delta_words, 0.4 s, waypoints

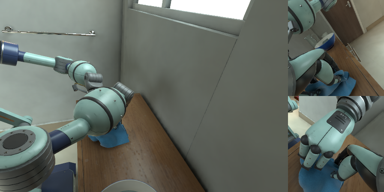R -81 487 500, 8 98 -17, -36 19 91, 10, tips 15 32 125, 22 58 126, 3 57 126, -13 50 121. L -158 485 467, 6 98 -17, -36 18 91, 10, tips 14 -33 125, 21 -59 126, 4 -58 125, -13 -53 122. Camera 548, 6 53 84, 99 -11 0

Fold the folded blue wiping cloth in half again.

R right 2 up 27 near 7 tipnear 14 tipright 5 close 10t499505499i500497499m500499500r500501500 L right 3 up 27 near 9 tipnear 14 tipright 5 close 3t501497499i500501499m500500500r500500499
